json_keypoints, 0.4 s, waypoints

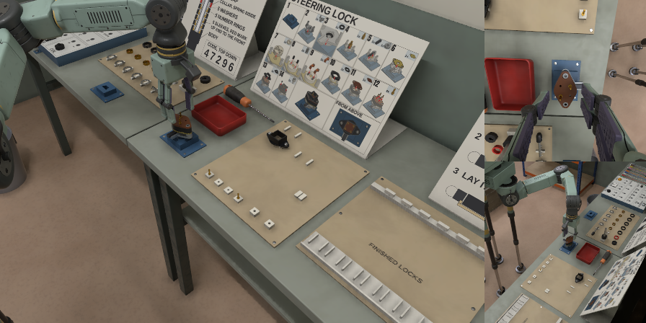R 665 -20 101, 0 0 -100, -100 7 0, 52. Base. Camera 154 -678 682, 55 49 -68, 66 -75 0
{"arm": {"points": [665.0, -19.6, 220.8, 700.7, -22.8, 100.7, 628.6, -17.4, 100.9]}, "base": [0.0, 0.0, 0.000]}

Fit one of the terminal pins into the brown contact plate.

{"arm": {"points": [652.6, -67.2, 218.1, 666.9, -60.0, 98.1, 637.0, -74.3, 98.2]}, "base": [-0.1, 0.0, 0.000]}
